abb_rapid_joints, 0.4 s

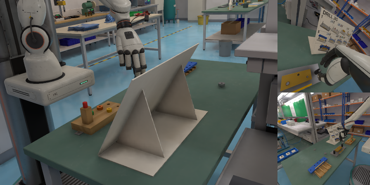R joints -46 1 134 -60 59 101, 419 214 118, -4 7 -100, 77 -63 -7, 32, tips 21 39 176, 33 93 177, 9 93 178, -14 57 94, -30 56 83. Torso joints 505. Base. Camera 1080 -646 465, -57 73 -37, 81 59 -7
MoveAbsJ [-46.3,0.9,133.7,-60.0,58.9,100.8], vmax, fine, tool0;
g_MoveTo 32.3;
Set_thumb [21.2,39.4,176.5];
Set_index [33.3,92.6,177.5];
Set_middle [9.3,93.3,177.6];
Set_ring [-14.1,57.1,93.5];
Set_little [-30.4,56.4,83.4];
Set_torso [505.0];
Set_base [0.0,0.0,0.0];

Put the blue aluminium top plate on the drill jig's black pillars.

MoveAbsJ [-51.8,-1.5,124.7,-59.4,68.8,87.0], vmax, fine, tool0;
Set_thumb [21.1,39.5,176.5];
Set_middle [9.4,93.5,177.6];
Set_ring [-14.2,57.0,93.1];
Set_little [-30.1,56.0,83.9];
Set_base [0.0,-0.1,0.0];
